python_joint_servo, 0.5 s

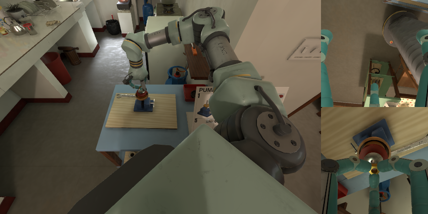R joints 100 46 -116 92 -108 85 -150, 530 -299 174, 0 0 -100, 98 -19 0, 12, tips 0 -14 132, 12 7 132, -13 7 131. L joints 126 47 -101 109 -102 119 -68, 421 231 428, 0 0 -100, 0 -100 0, 142, tips 0 82 147, 71 -41 147, -71 -41 147. Torso joints 499. Base. Head -41 53. Camera 83 -49 666, 45 -40 -80, -66 -75 0
right.servo_j([1.745, 0.799, -2.018, 1.605, -1.883, 1.476, -2.620])
right.gripper.move(0.012)
right.move_thumb(0.000, -0.014, 0.132)
right.move_index(0.012, 0.007, 0.132)
right.move_middle(-0.013, 0.007, 0.131)
left.servo_j([2.200, 0.813, -1.757, 1.911, -1.786, 2.085, -1.189])
left.gripper.move(0.142)
left.move_thumb(0.000, 0.082, 0.147)
left.move_index(0.071, -0.041, 0.147)
left.move_middle(-0.071, -0.041, 0.147)
torso.move(0.499)
base.move(0.000, 0.000, 0.000)
head.move(-0.720, 0.918)

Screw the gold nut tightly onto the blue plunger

right.servo_j([1.733, 0.802, -2.019, 1.606, -1.888, 1.465, -2.614])
right.gripper.move(0.000)
right.move_thumb(0.000, -0.010, 0.129)
right.move_index(0.006, 0.004, 0.128)
right.move_middle(-0.006, 0.003, 0.128)
